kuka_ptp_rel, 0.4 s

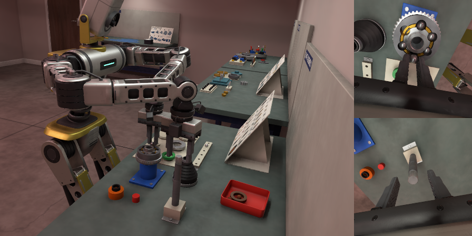R joints 93 45 -90 81 -88 92 -44, 518 -266 218, 0 0 -100, 98 -18 0, 56. L joints 96 0 -105 95 -85 75 4, 349 -73 146, 0 0 -100, -100 0 0, 16. Torso joints 412. Base. Camera 745 -1009 632, -29 89 -35, 94 33 7

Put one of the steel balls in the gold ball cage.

L: PTP_REL {A1 -0.76, A2 -0.21, A3 -0.66, A4 -0.29, A5 -0.73, A6 -0.59, A7 0.06}
L: GRIP(25.6)
